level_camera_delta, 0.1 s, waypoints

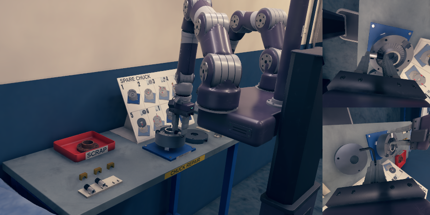R 194 473 1482, -47 71 -53, -47 -71 -53, 5. L 113 512 1321, 0 100 0, -75 0 67, 38. Base. Camera 616, 2 30 95, 100 -7 0

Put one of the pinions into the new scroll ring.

R500500500501500500495 L501501500500500500514 B500500500
